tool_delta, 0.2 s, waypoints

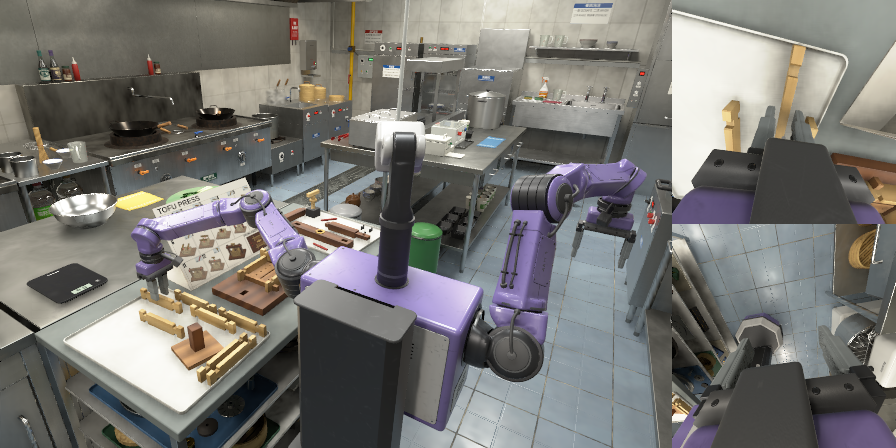R 680 507 939, 0 100 0, 85 0 -52, 94. L -540 755 1104, 0 100 0, 47 0 88, 26. Base. Camera 805, 1 42 91, 100 -2 0

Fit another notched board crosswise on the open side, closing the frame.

R500500500 L500500513500500500500 B500500500
